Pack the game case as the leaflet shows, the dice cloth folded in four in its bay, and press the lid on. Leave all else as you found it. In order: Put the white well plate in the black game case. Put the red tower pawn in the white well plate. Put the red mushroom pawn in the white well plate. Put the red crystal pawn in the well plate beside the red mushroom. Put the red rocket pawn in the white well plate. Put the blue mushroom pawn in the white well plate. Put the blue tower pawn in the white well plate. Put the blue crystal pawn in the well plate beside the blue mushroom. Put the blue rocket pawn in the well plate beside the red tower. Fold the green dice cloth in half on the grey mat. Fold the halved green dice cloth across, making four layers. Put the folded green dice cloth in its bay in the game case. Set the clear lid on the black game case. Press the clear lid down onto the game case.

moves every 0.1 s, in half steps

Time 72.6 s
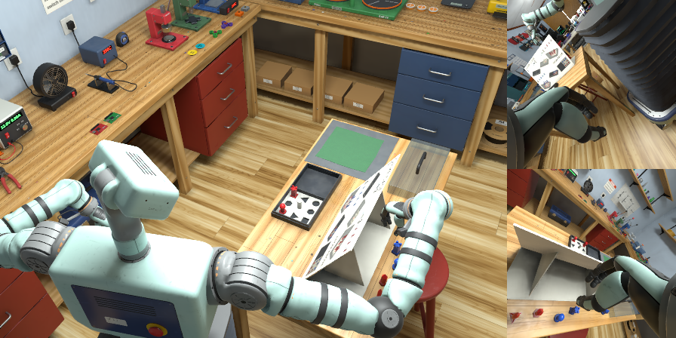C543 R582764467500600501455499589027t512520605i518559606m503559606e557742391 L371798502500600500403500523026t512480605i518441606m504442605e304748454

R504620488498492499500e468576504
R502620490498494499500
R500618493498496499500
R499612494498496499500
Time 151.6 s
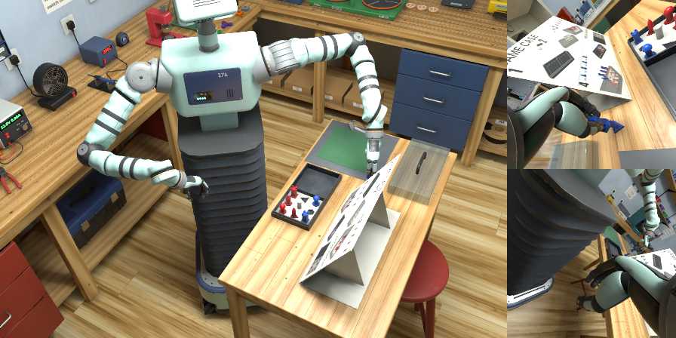C543 R436798542500600500586500551026t512520604i518558605m503559606e352759559 L585802568501600500507500600009t512471605i518452606m503448605e582727655

L380498522499514502500e482518530
L379498495499514502500e489540510
L384494469501514502500e500556477
L392492448501514502500
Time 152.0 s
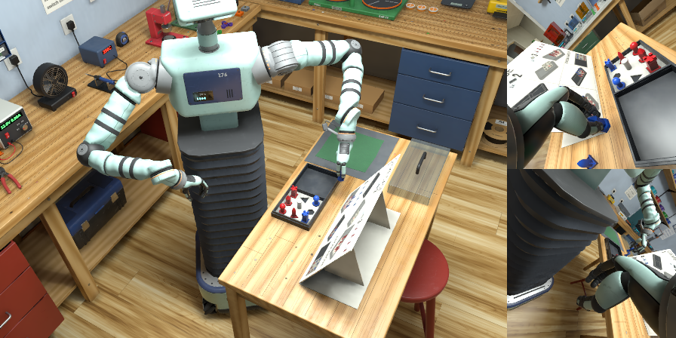C543 R436798542500600500586500551026t512520604i518558605m503559606e352759559 L560802564501600500517500599009t512471605i518452606m503448605e579735657

L400492432499514502500
L407492421499514502500
L414494417499512502500e502572393
L423506424499510502500
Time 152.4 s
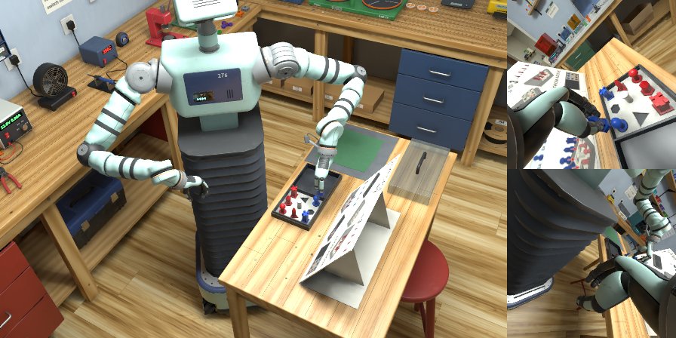C543 R436798542500600500586500551026t512520604i518558605m503559606e352759559 L541801546500600500526500597009t512471605i518452606m503448605e582750636

L435518435500508500500
L457526458498506499500
L478528482
L491518495499502502500
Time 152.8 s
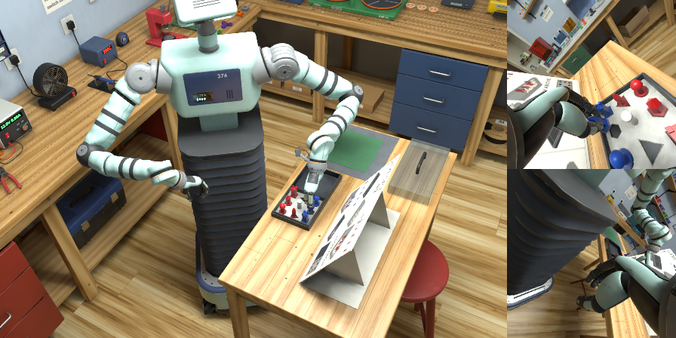C543 R436798541500600500586500551026t512520604i518558605m503559606e352759559 L533808538500600500530500595009t512471605i518452606m503448605e577761624

hold
hold
hold
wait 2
L499498502
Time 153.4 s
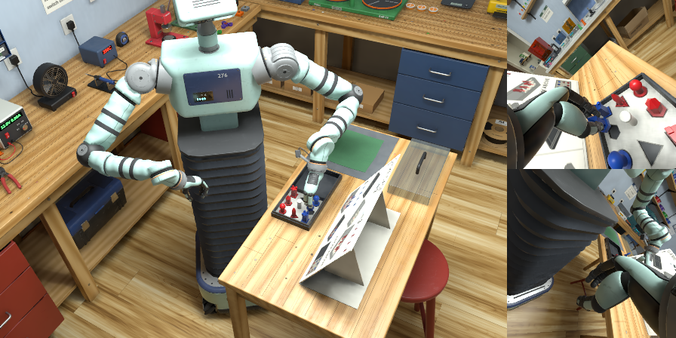C543 R436798542500600500586500551026t512520604i518558605m503559606e352759559 L533808538500600500530500595009t512471605i518452606m503448605e577762624

hold
hold
L504506509501510502500
L507514514503520503500
L506516510503514503500
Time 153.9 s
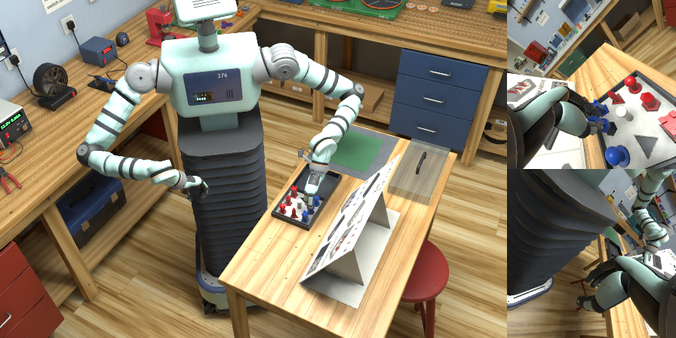C543 R436798542500600500586500551026t512520604i518558605m503559606e352759559 L533809539499600501535499594009t512471605i518452606m503448605e579759624

L501516504
L499510502
hold
hold
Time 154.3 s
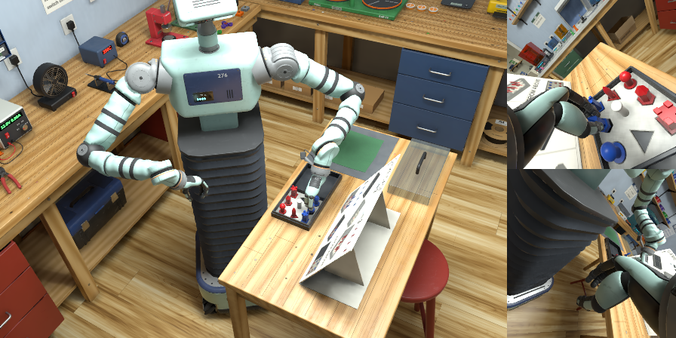C543 R436798542500600500586500551026t512520604i518558605m503559606e352759559 L534813540498600502539499592009t512471605i518452606m503448605e579759624

L499496498498496499500
L499496496496494499500
L501496498497496497500
L500496500
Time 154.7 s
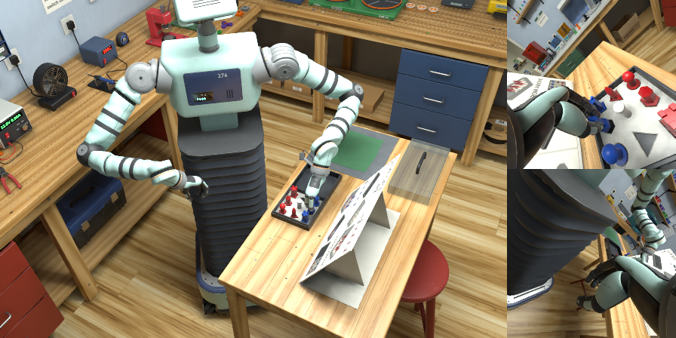C543 R436798542500600500586500551026t512520604i518558605m503559606e352759559 L534813539499600500536500593009t512471605i518452606m503448605e578761625

hold
hold
L495498505501490502500
L494498507501484502500
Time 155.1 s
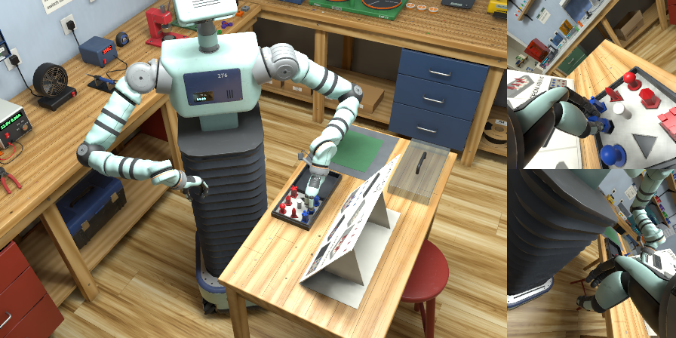C543 R436798542500600500586500551026t512520604i518558605m503559606e352759559 L533813539498600501532500595009t512471605i518452606m503448605e577762625

L497498505500488500500
L497496503500496500500
hold
L499498502
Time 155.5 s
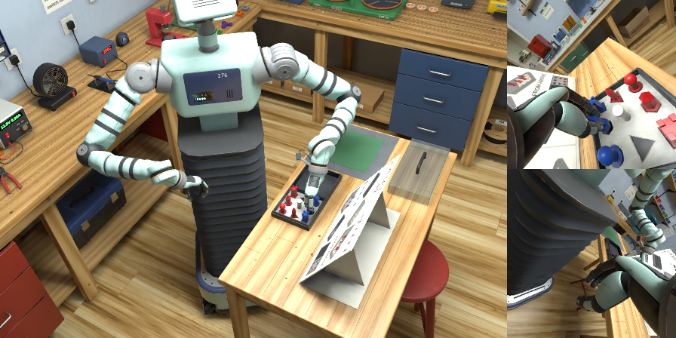C543 R436798542500600500586500551026t512520604i518558605m503559606e352759559 L533813539498600501528500596009t512471605i518452606m503448605e576763626

hold
L502498499499506504500
L503500495498512508500
L503504497497508505500
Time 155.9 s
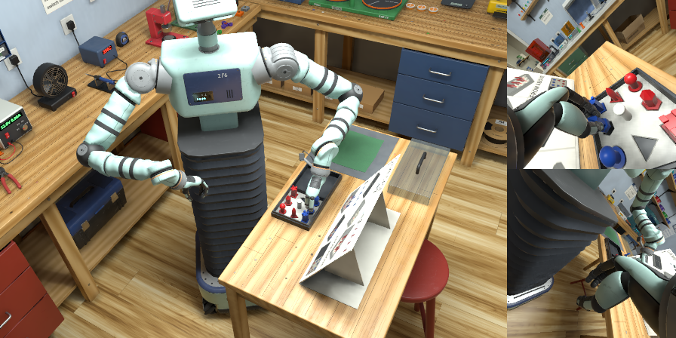C543 R436798542500600500586500551026t512520604i518558605m503559606e352759559 L534813539495600500533502594009t512471605i518452606m503448605e577761625

L502506501
L499508502
L497508503
L499496502
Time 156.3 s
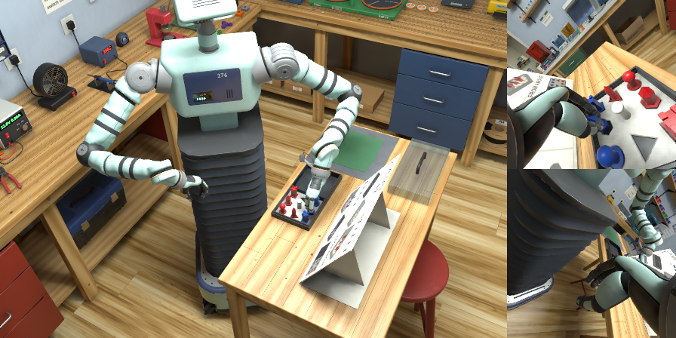C543 R436798542500600500586500551026t512520604i518558605m503559606e352759559 L534815539494600499534503594008t513471605i518452606m503448605e577762626

hold
hold
hold
hold
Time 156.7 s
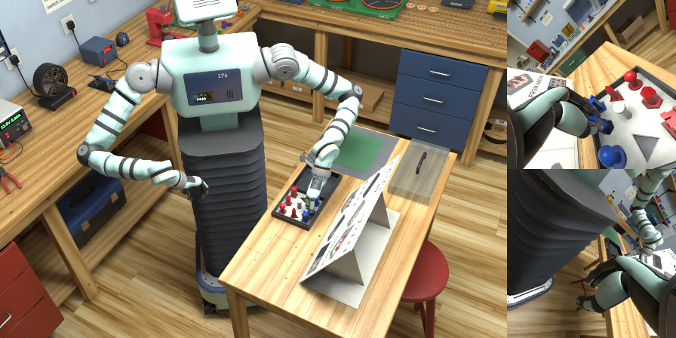C543 R436798541500600500586500551026t512520604i518558605m503559606e352759559 L534814538494600500534502594008t513471605i518452606m503448605e577761626

hold
L498494501
L498490501
hold
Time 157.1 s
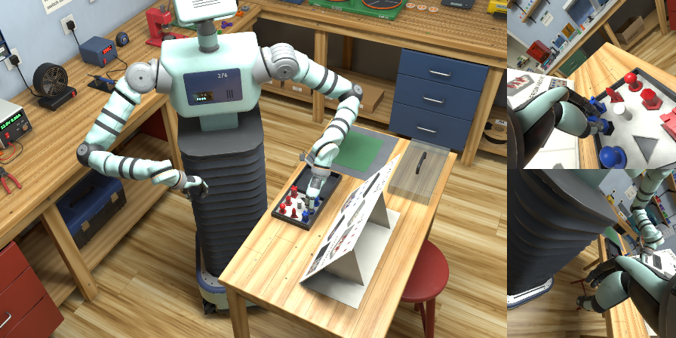C543 R436798542500600500586500551026t512520604i518558605m503559606e352759559 L534813538494600499534503594008t513471605i518452606m503448605e577761625

hold
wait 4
L499496504
hold
hold
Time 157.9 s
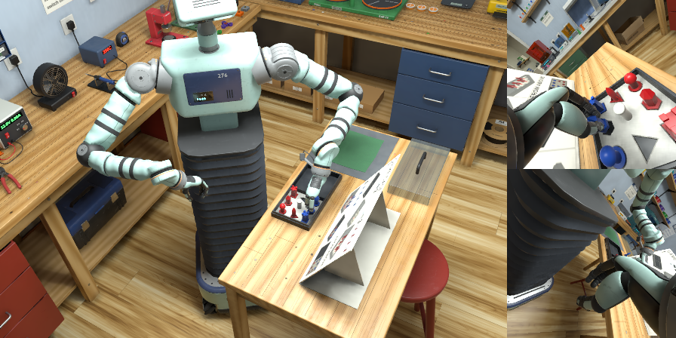C543 R436798542500600500586500551026t512520604i518558605m503559606e352759559 L534813539494600499534502594008t513471605i518452606m503448605e577761626

Lt500491497i499505498
hold
L499498502502498501500
L498498506502496501500
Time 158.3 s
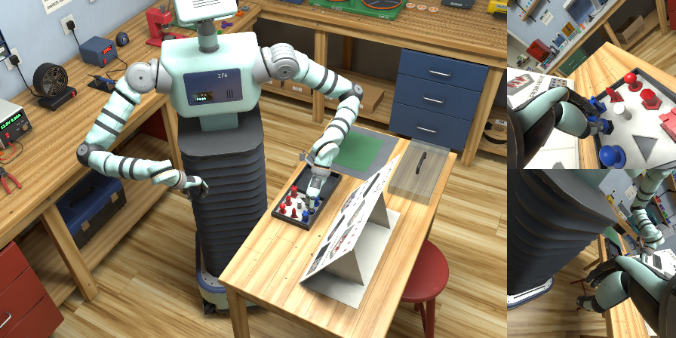C543 R436798542500600500586500551026t512520604i518558605m503559606e352759559 L534813539494600500533502595008t512471605i518452605m503448605e577761626

L496496507504494501500
L496496507504492499500
L497498505502494499500
L497504503
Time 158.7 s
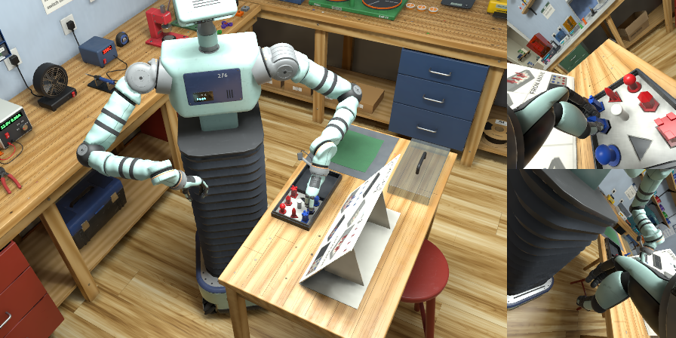C543 R436798542500600500586500551026t512520604i518558605m503559606e352759559 L533813540494600502528500596008t512471605i518452605m503448605e576762626

L499508502
L499508502
L499508502
L499506502
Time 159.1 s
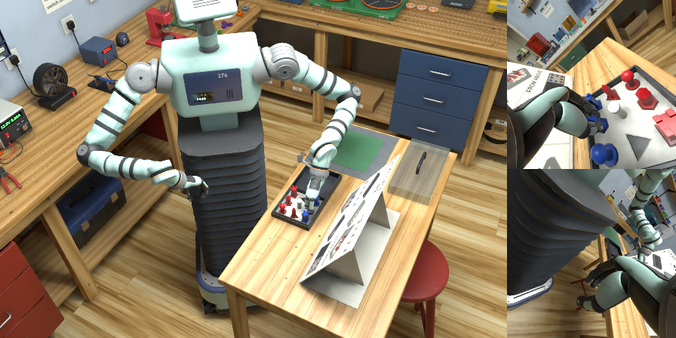C543 R436798542500600500586500551026t512520604i518558605m503559606e352759559 L533816540494600502528499596008t512471605i518452605m503448605e576763626

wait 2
Lt500492498i499504499
Lt500496499i500502499m500502499
Lt500501500i501500500m500499500
Li500499500
